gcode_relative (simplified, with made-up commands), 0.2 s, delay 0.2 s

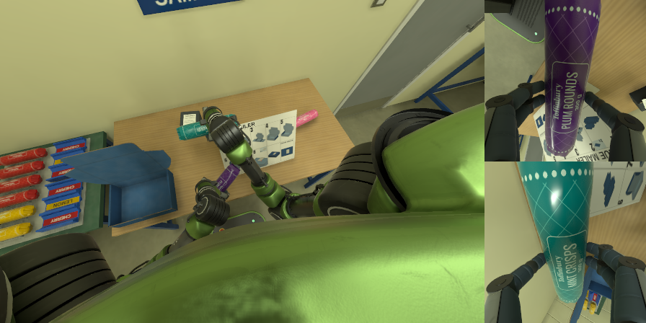R 512 -3 346, 48 23 -85, -87 0 -50, 57, tips 0 -36 145, 12 38 146, -12 37 147. L 287 31 214, 25 -23 -94, 84 53 10, 57, tips 0 37 145, 12 -37 146, -12 -37 146. Base. Camera 89 -18 892, 39 -12 -91, -30 -95 0

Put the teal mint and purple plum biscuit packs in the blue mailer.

T1 G91 G1 X0.0 Y0.0 Z0.0 A0.0 B0.0 C0.0 S41.7
T2 G91 G1 X0.0 Y0.0 Z0.0 A0.0 B0.0 C0.0 S42.0
M100 (base) -17.7 60.2 0.0
